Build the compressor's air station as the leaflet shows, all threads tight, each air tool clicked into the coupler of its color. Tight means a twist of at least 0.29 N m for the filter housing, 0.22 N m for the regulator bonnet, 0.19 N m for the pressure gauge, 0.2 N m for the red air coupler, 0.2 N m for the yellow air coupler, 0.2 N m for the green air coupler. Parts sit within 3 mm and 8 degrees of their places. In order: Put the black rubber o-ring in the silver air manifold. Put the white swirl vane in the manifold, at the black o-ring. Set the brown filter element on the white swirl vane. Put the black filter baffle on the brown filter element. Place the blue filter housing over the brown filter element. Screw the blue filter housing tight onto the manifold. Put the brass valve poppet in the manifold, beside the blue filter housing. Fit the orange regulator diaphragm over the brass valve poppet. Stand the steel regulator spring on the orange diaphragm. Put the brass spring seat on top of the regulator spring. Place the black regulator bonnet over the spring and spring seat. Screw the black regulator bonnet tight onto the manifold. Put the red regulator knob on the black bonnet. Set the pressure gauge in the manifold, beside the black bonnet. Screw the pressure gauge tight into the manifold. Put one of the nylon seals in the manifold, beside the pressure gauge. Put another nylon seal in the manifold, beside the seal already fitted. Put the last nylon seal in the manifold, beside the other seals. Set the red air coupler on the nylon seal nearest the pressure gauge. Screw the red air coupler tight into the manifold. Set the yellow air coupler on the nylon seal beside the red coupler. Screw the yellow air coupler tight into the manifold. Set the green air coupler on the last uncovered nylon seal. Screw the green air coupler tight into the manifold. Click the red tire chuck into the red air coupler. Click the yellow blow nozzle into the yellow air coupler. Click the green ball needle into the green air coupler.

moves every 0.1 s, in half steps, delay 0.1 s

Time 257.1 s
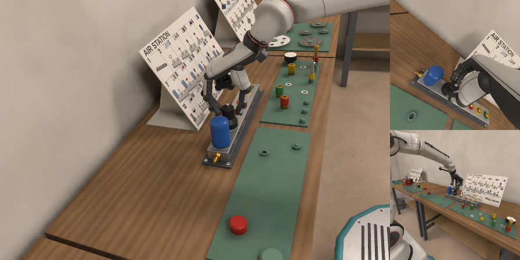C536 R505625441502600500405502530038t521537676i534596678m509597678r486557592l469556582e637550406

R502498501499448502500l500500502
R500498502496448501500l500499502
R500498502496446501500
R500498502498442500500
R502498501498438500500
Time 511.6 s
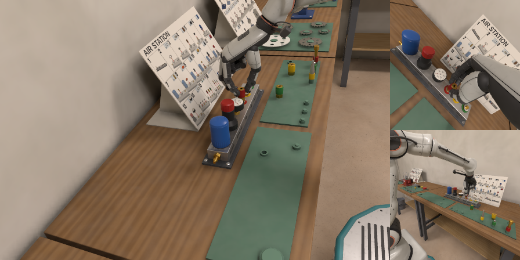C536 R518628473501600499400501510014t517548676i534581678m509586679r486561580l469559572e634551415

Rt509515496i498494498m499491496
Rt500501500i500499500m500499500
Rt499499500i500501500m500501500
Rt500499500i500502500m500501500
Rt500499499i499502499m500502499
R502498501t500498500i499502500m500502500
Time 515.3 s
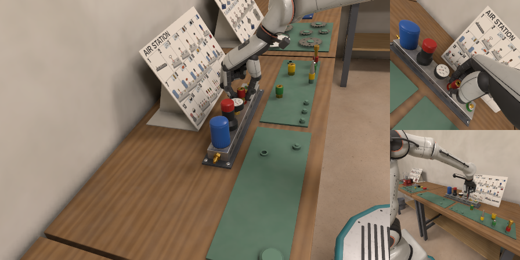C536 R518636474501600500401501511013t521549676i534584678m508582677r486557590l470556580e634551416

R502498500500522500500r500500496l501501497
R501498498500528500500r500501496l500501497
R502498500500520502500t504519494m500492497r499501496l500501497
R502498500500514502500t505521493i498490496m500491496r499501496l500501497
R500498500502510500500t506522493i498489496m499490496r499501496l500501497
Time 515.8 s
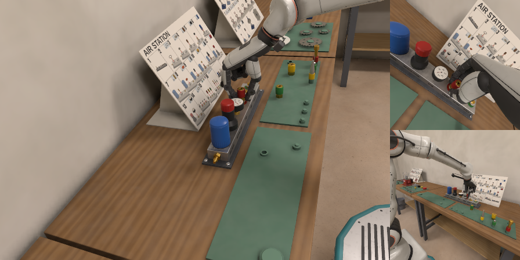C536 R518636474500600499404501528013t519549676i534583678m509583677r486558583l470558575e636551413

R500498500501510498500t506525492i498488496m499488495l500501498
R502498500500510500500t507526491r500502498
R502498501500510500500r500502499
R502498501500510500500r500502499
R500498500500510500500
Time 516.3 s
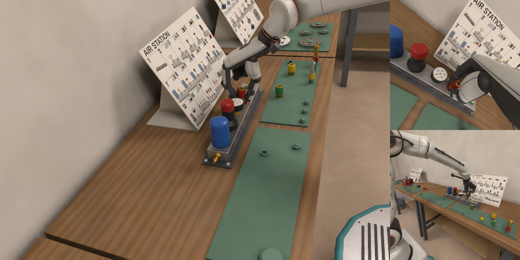C536 R518636474501600499407501537012t519549676i534582678m509583678r486560580l469559572e636550412

R500498500502510500500
R502498500502512500500
R502498501500512500500
R502498501500510500500t509526491i497488496m499487494
R502498501500510500500
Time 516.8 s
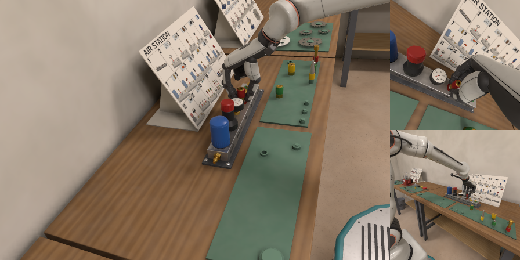C536 R518636474500600499411501546012t518549676i534582678m509583678r486561579l469559572e637550411

R500498502500512500500
R500498500500510500500
R500498500502510500500t511526491m500489495
R500498500502512500500
R500498500500512500500
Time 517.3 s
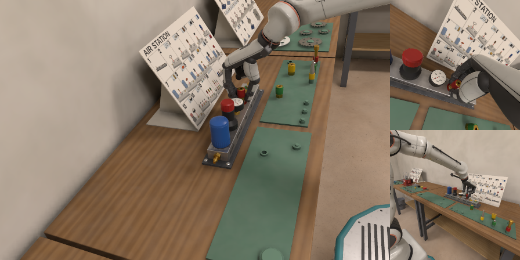C536 R518636474500600499416501554011t518550676i534582678m508582677r486561579l469559572e637550410

R500498502500510500500
R500498502500510500500
R500498500500512500500t513526491i496488495
R500498500500512500500
R500498500500510498500
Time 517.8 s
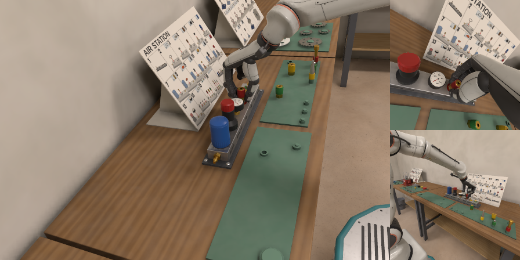C536 R518636474500600499421501562011t517549676i534582678m508582677r486561579l469559572e638550410

R500498502500510498500
R502498501502512500500
R502498501502512500500t515527490i497487495
R502498501500512500500
R500498502500512500500
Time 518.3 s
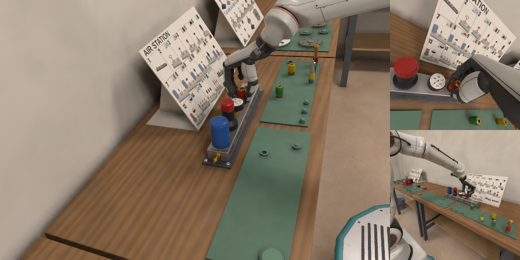C536 R518636474500600499427501568011t517549676i534582677m508582677r486561579l469559572e637550410

R500498502500512500500
R502498501500512500500
R502498501500514500500t517527490
R500498502500512500500
hold
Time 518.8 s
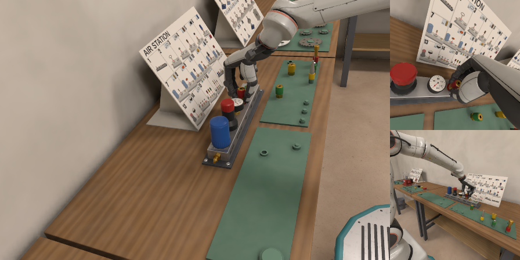C536 R518636474500600499434501575012t523549676i534582677m508583677r486561579l469559572e637550409

Rt507527490
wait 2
Rt503515495i498493497m500493497
Rt500501500i500499500m500499500
Rt500499500i500501500m500501500
Rt501499500i500502500m500502500
R504498501t501499500i500502500m500502500
Ri500502500m500503500
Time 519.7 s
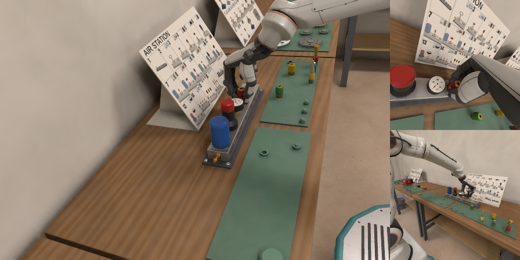C536 R518635474500600499435501576017t526546677i534584677m508584677r486561579l469559572e636550410

Rt498493499i500508500m500508500r500498503l500499502
Rt496492499i499510500r500497509l500499505
Rt496495500i500507501r500499507l500498505
Rm500502500r500499504l502496505
Rr500500503l501497505
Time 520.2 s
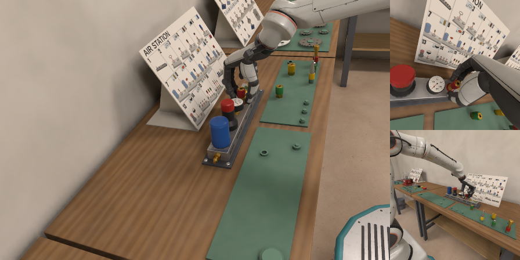C536 R518635474500600499435501576033t522538676i534594678m508592677r486558587l469558578e636550409

Rl501499506
Rr500500503
Rr500500503
R502494500r500500503
R502484500
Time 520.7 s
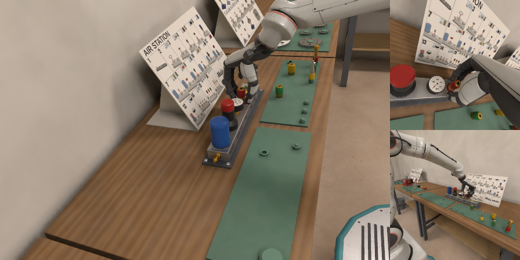C536 R518635474500600499435501576033t522539677i534594679m508593677r486558592l470556584e636550409

R502466500r500499502
R502448501
R502444501
R502454500
R500468500
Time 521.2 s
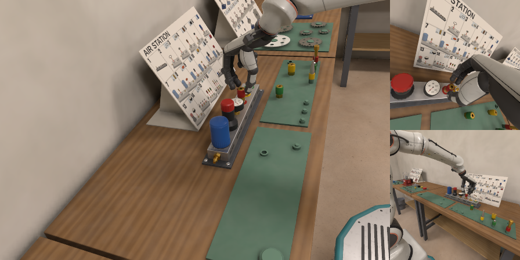C536 R518625474500600499435501576033t522539677i534594679m508593677r486557594l470556584e638550409

R500484500
R502496500
hold
hold
hold
R511500510500498500500t500498500i500502500m501503501
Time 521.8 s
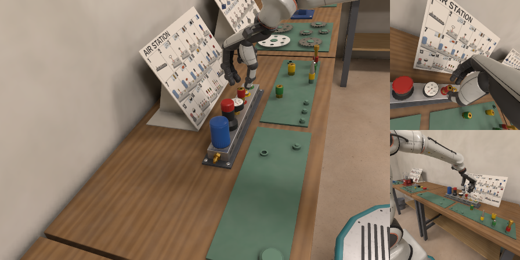C536 R518622474500600499435501576033t522539677i534594679m508593677r486557594l470556584e638550409

R524502523500494500500t500497500i500503500m501504501
R540502540500490500500
R554502551500486500500m500502500
R565506563500484500500
R570508567500482500500
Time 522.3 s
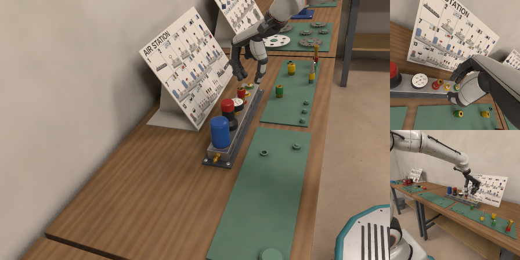C536 R527623484501600499428501570039t522536677i534597679m509597678r486557594l470556584e641549409

R573508573500482500500
R574510575500482500500
R573510573500482500500
R574510575502480500500
R573508573502480500500
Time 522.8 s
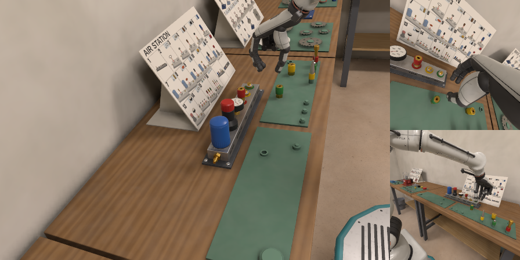C536 R547626503500600499417501556040t522536677i534597679m509597678r486557594l470556584e644549411

R574508575502482500500
R571508573500482498500
R566508566500482498500
R556508554501486498500
R543508543502490500500
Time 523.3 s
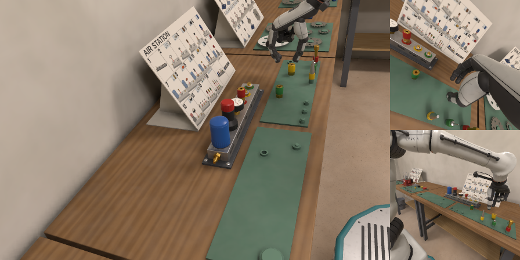C536 R565628523501600499409501540040t522536677i534597679m509597678r486557594l470556584e643551421

R527514524500494500500
R513520513
R505516505
R502504500
hold
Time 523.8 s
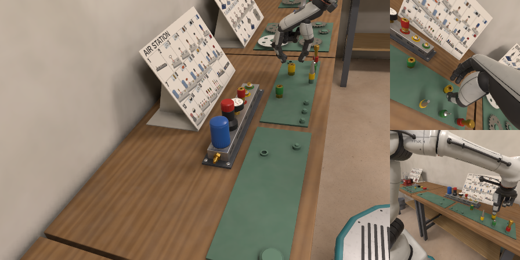C536 R571632528501600499407501537040t522536677i534597679m509597678r486557594l470556584e642552426

hold
R500508498
R500516498
R500524500500498500500
R502526500
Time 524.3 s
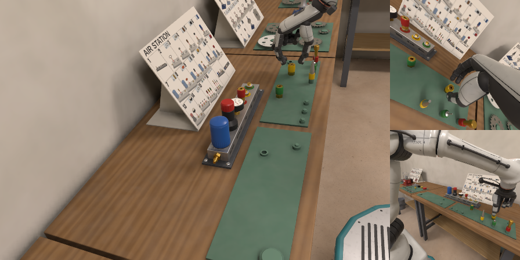C536 R570634528501600499407501537040t522536677i534597679m509597678r486557594l470556584e642552426

R502522500
R502514500
hold
hold
R500498498
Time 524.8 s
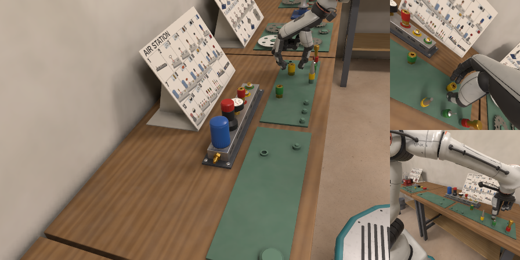C536 R571639528501600499407501536040t522536677i534597679m509597678r486557594l470556584e642553428

hold
Rt500503500i500495500m500496500
Rt500505500i500493500m500494500
Rt500505500i500493500m500494500
Rt500505500i500493500m500494500
Rt500504500i500493500m500494500
Rt500504500i500493500m500494500
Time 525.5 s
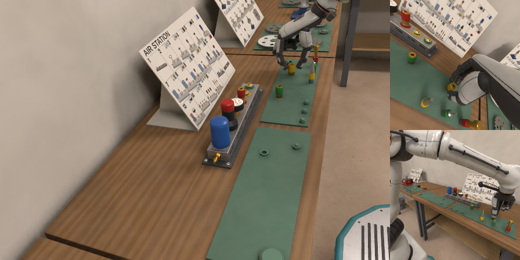C536 R570639528501600499407501536026t522542677i534588679m509590678r486557594l470556584e642553428

Rt499504500i499492499m500494500
Rt499500500i499498499m500494500
Rt500504499i499496499m500498499
Rt501511497i499495498m499497498r500501497l500500498
Rt502514496i499494498m499497497r500500496l501500496
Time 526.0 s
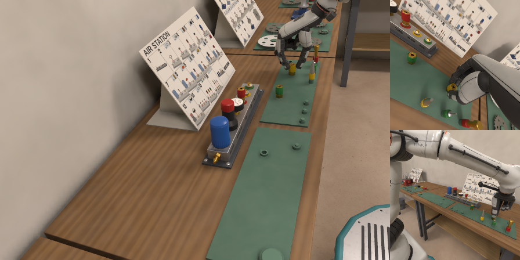C536 R570639528501600499407501536019t521543677i534582678m509583679r486557594l470556584e642553428

Rt502512497m500496498r500500496l501501496
Rt502512497i499493498m500495498r500500496l501501496
Rm500494498r500500496l501501496
Rr500500496
Rt502512497r500501496l500501497
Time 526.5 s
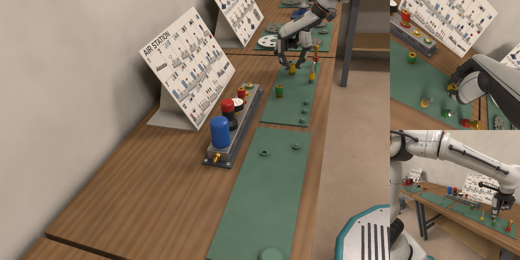C536 R570639528501600499407501536017t521545676i534582678m509584678r486557588l470557578e642553428

Ri498493498r499501496l500501497
Rr499501496l500501497
Rr499501497l500501497
hold
Rr500502498l500501499
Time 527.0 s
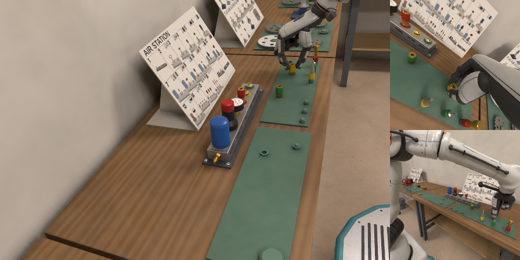C536 R570639528501600499407501536017t521545676i534582679m509584678r486558582l469558574e642553428

R502488500
R502478500
R501470498r499502499
R500470498
R500480498t502514496i499492497m500494497
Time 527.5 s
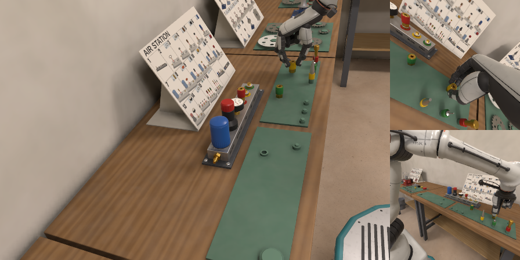C536 R571635528501600499407501536017t521545676i534582679m509584678r486560580l469559572e642553427

R500492500t502516496i499491497m499493497
Ri498491497
hold
R500496498m500493497
R497488495500498500500
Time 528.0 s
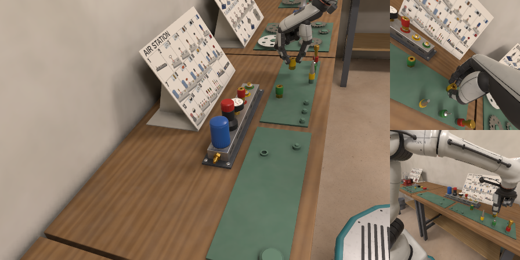C536 R571633528501600499407501536016t521545677i534582679m508584678r485561580l469559572e642552427

R489480488502496500500
R476480477502490500500
R465484465500484500500
R449486453500476500500
R437482443500472500500
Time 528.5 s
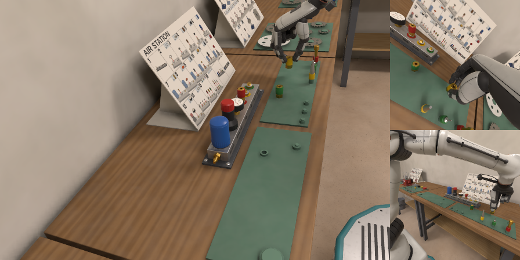C536 R565629523501600500404501529016t521545677i534582679m509584678r485561580l469559572e642552426

R426480434498468500500
R425480430498466500500
R425480428498466500500
R425480430498466500500
R423478430499466502500
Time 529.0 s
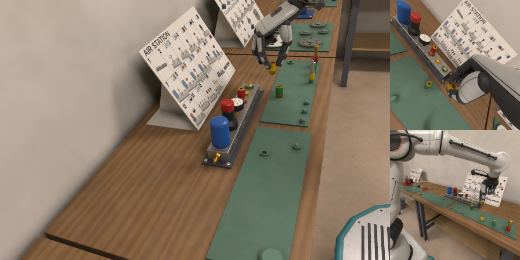C536 R547625506502600501400502500016t521545677i534582679m509584678r485561580l469559572e637553425

R424478432499466502500
R434480440498470500500
R442484446498474500500
R454494456499478502500
R468506469499484502500
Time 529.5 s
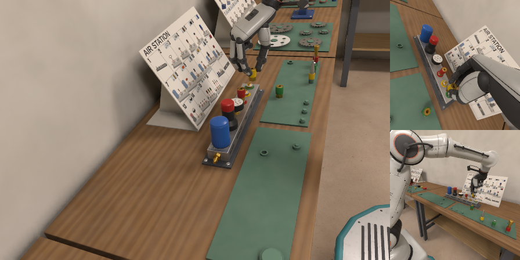C536 R527620489502600501404502471016t521545677i534582679m509584678r485561580l469559572e628556428

R481518482499492502500
R492526494
R500518500
hold
hold
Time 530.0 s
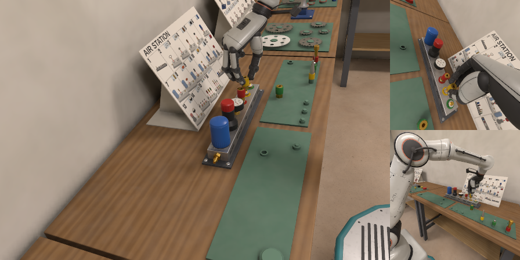C536 R522625484501600501407502464016t521545677i534582679m509584678r485561580l469559572e625557429

hold
R502502500
R502506500500498500500
R502510500
R502510500
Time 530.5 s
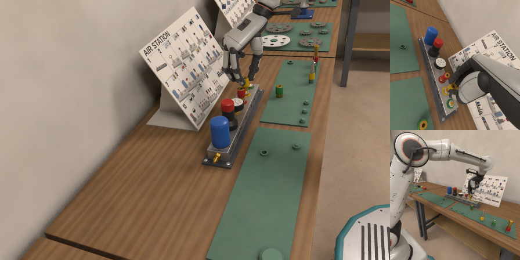C536 R522625485501600501407501463016t521545677i534582679m509584678r485561580l469559572e625557429

hold
hold
hold
R502500500500532500500t502514496i499493498m500495498
R502500500500562500500t502512497
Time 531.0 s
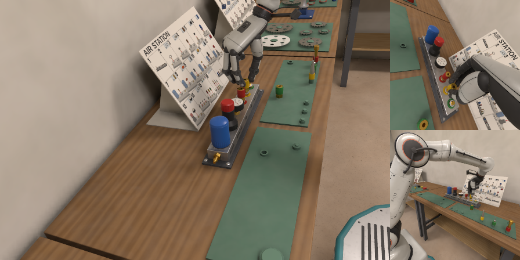C536 R522627485501600501406501466016t521545677i534581678m509584678r485561580l469559572e625557430

R501500498500570502500t502510497i499494498m500496498
R501500498502564501500t503509498m500496499
R501500498502558501500t503508498i499495499
R501500498502558501500t503509498
R501500498502554500500
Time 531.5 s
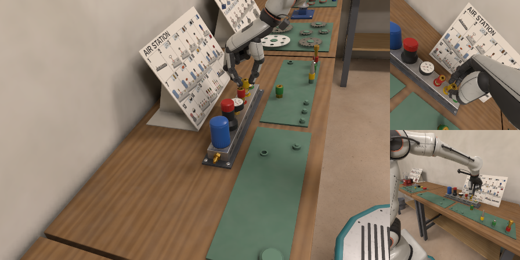C536 R522627485501600499403501525016t521545677i535581679m509584678r485561580l469559572e634552418

R501502498502552500500t503508498m500496498
R501502498502552500500t503507498i498496498
R501502498502554500500t503506499m500497499r500500501l501499501
R501502498501554498500r500499502l501499502
R501500498501554498500t503509498i499494498m499496498
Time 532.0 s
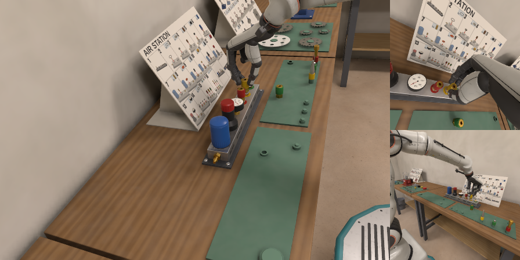C536 R522627486500600498428501569017t521545677i534582679m509585678r485561580l469559573e637550412

R501500498501556498500t503510498i499493498m499495498r500500499l501500500
R501502498501566498500r500501498l500501499
R500502498501578498500t502509498
R500502498501568498500t501505499i499496499m500497499
R500502498501540498500t500501500i500499500m500499500r500499501l501499501
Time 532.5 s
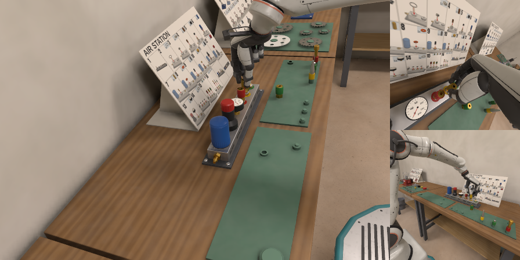C536 R522627486499600499481501598016t522546677i534582679m508585678r486561580l469559573e630552412

R501502498501514498500t500499500i500501500m500501500
R502502500501506498500t501498500i500502500m500502500
R502502500500486498500t501498500i500503500
R502500500500446498500t500497500i500503500m500502500
R504496501500422500500t500496499i499508499m500505499r500499503l500499502
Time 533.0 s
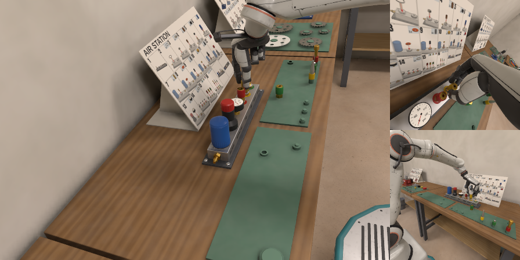C536 R522627486501600499483501599022t522544677i535585679m508588679r486560581l469558574e626553413

R504494501500426502500t500498499i499506499r500496505
R504496501499438502500m500503500r500498508l501498507
R504496499499444502500t500501500
R504496501499444502500m500499500r500501505
R503496503499446502500r500500503l500500502
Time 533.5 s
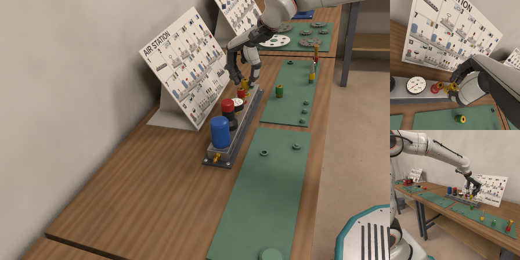C536 R522627485502600500428502570029t522541676i534592678m508592678r486557590l470556581e636550411

R503496503499448504500r500500503l500500503
R502496501499448504500
R502496501499448502500l501500502
R500498502499446502500r500500501
R500498502499446502500
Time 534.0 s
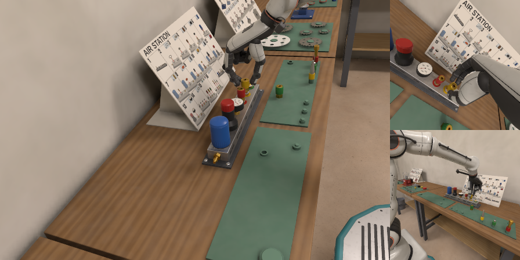C536 R522627485502600501404502526028t522542676i534592678m508591678r486557593l470556584e636551415

R502498501498440500500
R502498501498434500500
R502498501498434500500i500498500m500498500
R500498502498454500500t499503500i500495500m500495500
R500498502496480501500i500495500
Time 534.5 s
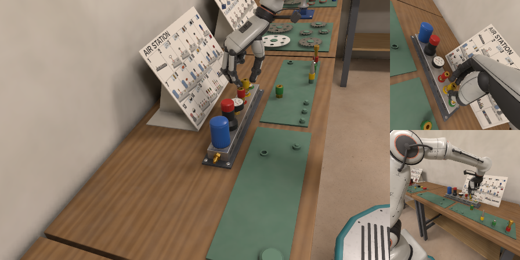C536 R523627485501600502405501470027t522542676i534591678m508590678r486557594l470556584e627555426

Rt500503500i500495500m500495500
R502498500498498499500t500503500i500495500m500496500
R502498500500498498500t500503500i500499500
R502498500500500500500i499497499
R502498500500526500500t501512496i499493497m500494497r500500497l500500497
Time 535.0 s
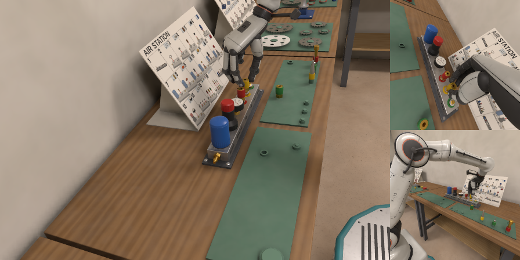C536 R523627485501600501406501465019t521545677i534586679m508585678r486557594l470556584e625557430

R502500500500556500500t502520493i498488496m500490495r500500496l501500496
R503498497502570501500r500500496
R503496497502566501500t503520494r500500496l501501496
R501496498502558501500t503520494i498488496m499490496r500500496
R501496498502556501500r500501496l500501497
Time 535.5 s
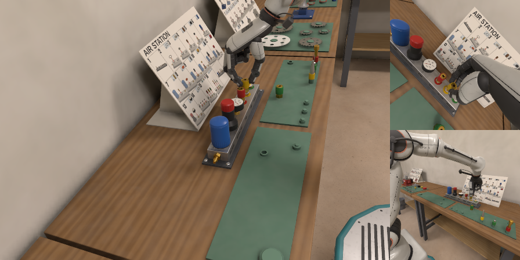C536 R522627486502600499401502514015t520547676i534584678m509583677r486557588l470557579e633552420

R501496498502554501500r500501496l500501497
R501498498502554500500t503519494i497490496m500491496r500501496l500501497
R501498498502552500500i497490497m500492497r500501496l500501497
R501498496504552499500t504518495i498490497r499501497l500501497
R501498496504554499500r499501497
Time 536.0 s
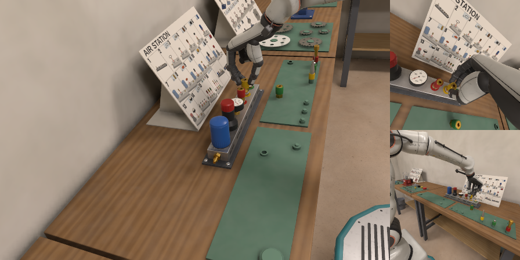C536 R522627486501600498420501561015t520547676i533585678m508583677r486558582l470558574e637550413

R500498498502558500500t503517495r499502498
R500498498501558498500
R500498498501564498500t503515496i498490497m500492497r500502499
R500498498501578498500m500493497r500502499
R498498499501568498500t502508498i499495498m500496498r500501500
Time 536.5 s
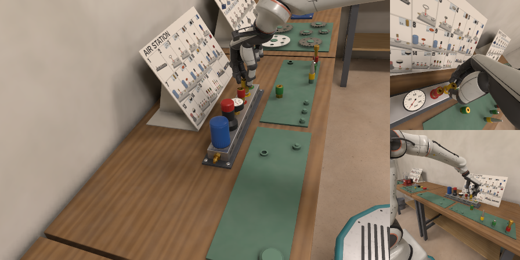C536 R522627486500600499466501594016t521547676i534585678m509583678r486560580l469559573e633551411

R498498499501538498500t499500500i500500499m499500500r500499500
R500498500501512498500t500499500i500501500m500501500
R500498500500504498500t501499500i500502501m500501500
R502498500500482500500t501499500i500503501m500502500
R502500500500444500500t501498500i500503500m500503500
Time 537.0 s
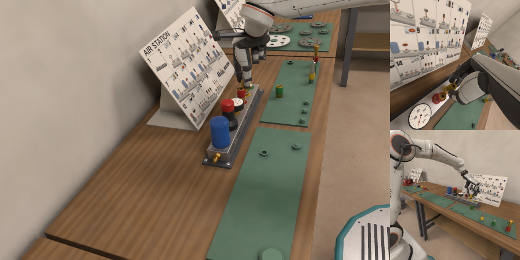C536 R522627486500600499490501600020t520545676i534587678m508585678r486560580l469559573e626553413

R504498499500424500500t501497499i500503499m500504499
R504496499500430502500t500498499
R504496501499436502500t500499500i500503500m500503500r500499505l500500503
R504496501499444502500t500500501l500498504
R502498501499446502500r500496506l501497508
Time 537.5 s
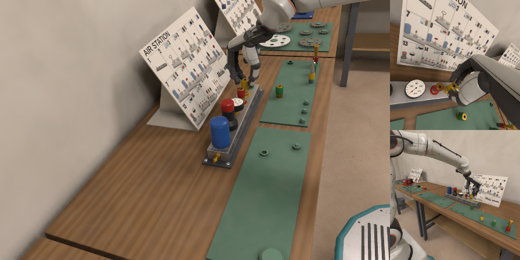C536 R522627485502600499434502575027t521542676i534591678m508590677r486559583l469559574e636550411

R502496501499448504500i499500500m501501500r500499508l501498507
R502496501499448504500t501500500
R502496501499446502500r500501505l500500503
R502498501499446502500r500500503l500500502
R502500501499446502500
